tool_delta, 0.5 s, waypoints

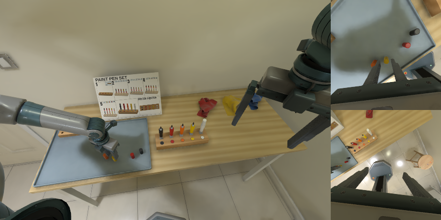R 260 326 216, 0 100 -1, 86 0 -51, 128. L -288 749 338, 0 100 0, 93 0 -37, 40. Base. Camera 815, 0 75 67, 100 0 0

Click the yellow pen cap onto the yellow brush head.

R500500500 L501504529 B500500500
